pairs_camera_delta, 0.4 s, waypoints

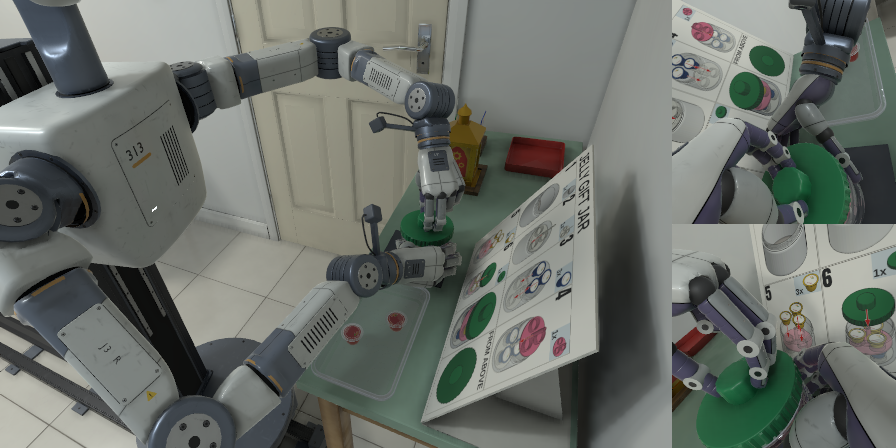R 182 45 820, 26 -18 95, 96 10 -25, 88, tips 14 -7 124, 21 97 125, 4 96 125, -13 91 121, -27 90 109. L 182 -11 799, 8 78 62, -7 -62 78, 27, tips 18 -25 124, 23 -68 125, 6 -66 125, -10 -43 55, -22 -42 51. Base. Camera 602, -8 -78 -61

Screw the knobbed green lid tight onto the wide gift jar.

R: position x=+0 y=+0 z=+1 rotation rx=+0.1 ry=-0.1 rz=-0.2 grip=-15 thumb thumb_x=+0 thumb_y=+38 thumb_z=+2 index index_x=+0 index_y=-23 index_z=+1 middle middle_x=+0 middle_y=-13 middle_z=-1 ring ring_x=+1 ring_y=-4 ring_z=+0 little little_x=+0 little_y=+1 little_z=-1 | L: position x=-1 y=+5 z=+2 rotation rx=+2.8 ry=+33.2 rz=+26.5 grip=-15 thumb thumb_x=-1 thumb_y=-35 thumb_z=-14 index index_x=-2 index_y=+17 index_z=-5 middle middle_x=+0 middle_y=+16 middle_z=-7 ring ring_x=+0 ring_y=+0 ring_z=+0 little little_x=+0 little_y=+0 little_z=+0 | base forward=+0 left=+0 turn_left=+0.0
